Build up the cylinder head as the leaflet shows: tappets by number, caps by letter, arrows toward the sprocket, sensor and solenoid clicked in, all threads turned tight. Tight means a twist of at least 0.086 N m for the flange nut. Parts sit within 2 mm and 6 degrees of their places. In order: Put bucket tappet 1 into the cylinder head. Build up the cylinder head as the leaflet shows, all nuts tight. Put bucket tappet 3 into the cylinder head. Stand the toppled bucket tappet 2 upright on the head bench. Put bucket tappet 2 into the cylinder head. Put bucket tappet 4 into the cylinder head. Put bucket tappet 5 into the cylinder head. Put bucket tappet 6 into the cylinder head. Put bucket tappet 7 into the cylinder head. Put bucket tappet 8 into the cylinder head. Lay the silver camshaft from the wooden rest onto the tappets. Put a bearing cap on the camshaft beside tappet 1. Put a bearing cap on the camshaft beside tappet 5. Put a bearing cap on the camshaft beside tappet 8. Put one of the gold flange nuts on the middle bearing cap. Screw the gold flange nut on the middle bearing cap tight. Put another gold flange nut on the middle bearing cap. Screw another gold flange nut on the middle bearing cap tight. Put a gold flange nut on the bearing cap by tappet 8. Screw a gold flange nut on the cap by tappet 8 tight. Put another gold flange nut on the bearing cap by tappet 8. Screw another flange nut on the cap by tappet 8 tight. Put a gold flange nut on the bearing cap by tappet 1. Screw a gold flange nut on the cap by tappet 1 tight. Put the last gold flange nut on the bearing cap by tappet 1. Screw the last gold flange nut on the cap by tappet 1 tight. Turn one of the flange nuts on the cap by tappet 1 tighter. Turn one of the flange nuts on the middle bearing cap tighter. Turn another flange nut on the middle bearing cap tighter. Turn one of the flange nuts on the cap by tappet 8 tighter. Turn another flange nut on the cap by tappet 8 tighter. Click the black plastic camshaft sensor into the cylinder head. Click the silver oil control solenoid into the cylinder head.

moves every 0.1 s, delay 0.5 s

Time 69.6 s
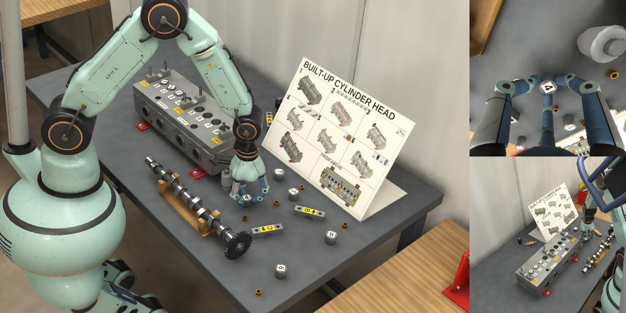C538 R513786566500600500567500574027t500479648i519511648m482511648e465650570

hold
R500488501
R499475502
R494462506
R489452512500499500500
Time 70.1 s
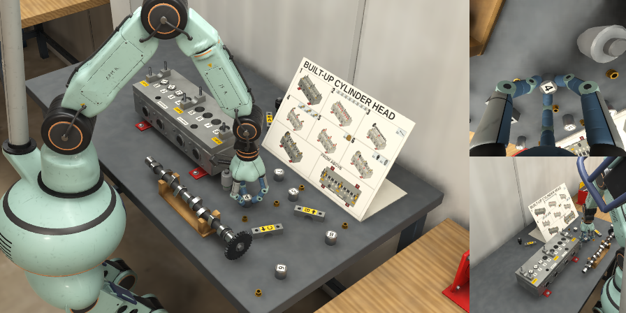C538 R513786566500600500567500574024t500481647i518511647m482510647e465650570

R484450520500498500500
R478452527500497500500
R474456533500496501500
R472461537500495501500
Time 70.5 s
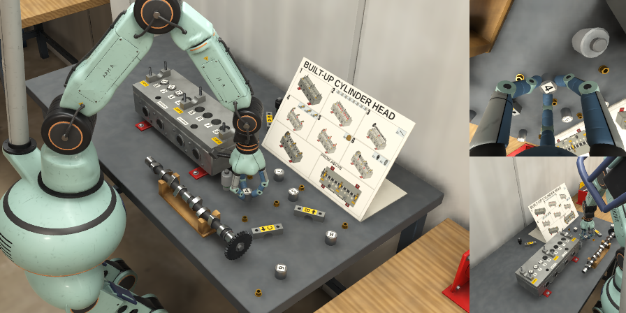C538 R512776568500600500567500574024t500481647i518511647m482510647e458644571

R472466540500494501500
R471471543501494501500
R471475546501493501500
R471477549500492501500
